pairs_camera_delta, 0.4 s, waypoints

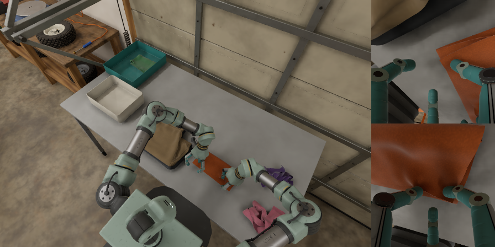R 216 317 1125, -30 50 81, 38 84 -38, 39, tips 0 -27 147, 24 13 147, -24 14 147. L 56 233 1172, -19 76 62, 56 -44 71, 65, tips 0 40 147, 35 -20 147, -35 -21 147. Base. Camera 1959, 0 -56 -83

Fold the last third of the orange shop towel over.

R: position x=-1 y=+1 z=+0 rotation rx=+0.0 ry=-0.1 rz=+0.0 grip=+1 thumb thumb_x=+0 thumb_y=-1 thumb_z=+0 index index_x=+0 index_y=+0 index_z=+0 middle middle_x=+0 middle_y=+0 middle_z=+0 | L: position x=+0 y=+1 z=+2 grip=+1 thumb thumb_x=+0 thumb_y=+0 thumb_z=+0 index index_x=+0 index_y=+0 index_z=+0 middle middle_x=+0 middle_y=+0 middle_z=+0
